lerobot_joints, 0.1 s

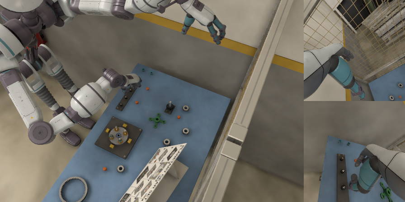R joints 82 26 -73 110 59 -65 12, 594 149 69, 0 0 -100, 38 92 0, 16, tips 24 32 133, 25 84 136, 9 55 92. L joints 127 8 -35 42 22 -100 15, 952 189 669, 7 17 -98, -98 -15 -10, 119, tips 21 14 152, 30 -130 154, 6 -130 154. Torso joints 483. Camera 1253 -597 1458, -31 45 -84, 83 56 -1
{"right_j1.pos": 82.5, "right_j2.pos": 25.5, "right_j3.pos": -72.8, "right_j4.pos": 110.5, "right_j5.pos": 58.8, "right_j6.pos": -65.3, "right_j7.pos": 11.5, "right_grip.pos": 14, "right_thumb_x.pos": 24.2, "right_thumb_y.pos": 32.2, "right_thumb_z.pos": 133.5, "right_index_x.pos": 25.4, "right_index_y.pos": 83.7, "right_index_z.pos": 135.7, "right_middle_x.pos": 8.9, "right_middle_y.pos": 54.6, "right_middle_z.pos": 92.4, "left_j1.pos": 126.8, "left_j2.pos": 8.0, "left_j3.pos": -34.9, "left_j4.pos": 41.9, "left_j5.pos": 21.7, "left_j6.pos": -100.2, "left_j7.pos": 15.1, "left_grip.pos": 100, "left_thumb_x.pos": 21.4, "left_thumb_y.pos": 13.5, "left_thumb_z.pos": 151.9, "left_index_x.pos": 29.9, "left_index_y.pos": -129.6, "left_index_z.pos": 153.6, "left_middle_x.pos": 5.8, "left_middle_y.pos": -130.1, "left_middle_z.pos": 154.5, "t1.pos": 483.4}

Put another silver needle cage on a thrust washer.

{"right_j1.pos": 82.5, "right_j2.pos": 19.2, "right_j3.pos": -74.6, "right_j4.pos": 107.8, "right_j5.pos": 56.6, "right_j6.pos": -65.5, "right_j7.pos": 12.0, "right_grip.pos": 14, "right_thumb_x.pos": 24.3, "right_thumb_y.pos": 32.0, "right_thumb_z.pos": 133.5, "right_index_x.pos": 25.0, "right_index_y.pos": 83.7, "right_index_z.pos": 135.6, "right_middle_x.pos": 8.9, "right_middle_y.pos": 54.6, "right_middle_z.pos": 91.9, "left_j1.pos": 126.8, "left_j2.pos": 8.0, "left_j3.pos": -34.9, "left_j4.pos": 41.9, "left_j5.pos": 21.7, "left_j6.pos": -100.2, "left_j7.pos": 15.1, "left_grip.pos": 100, "left_thumb_x.pos": 21.4, "left_thumb_y.pos": 13.5, "left_thumb_z.pos": 151.9, "left_index_x.pos": 29.9, "left_index_y.pos": -129.6, "left_index_z.pos": 153.6, "left_middle_x.pos": 5.8, "left_middle_y.pos": -130.1, "left_middle_z.pos": 154.5, "t1.pos": 483.0}
